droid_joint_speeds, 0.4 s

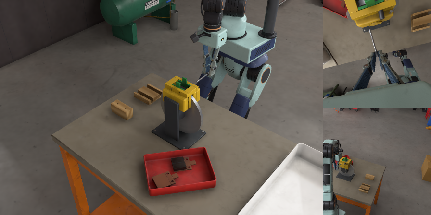R joints -29 15 -2 106 1 60 21, 425 203 1042, 0 0 -100, 10 -100 0, 12. Torso joints 355. Camera 1369 983 1839, -51 -58 -63, -74 67 -2

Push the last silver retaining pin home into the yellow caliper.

[0.04, 0.11, -0.01, -0.19, 0.01, 0.08, -0.05, 1.00, 0.000]
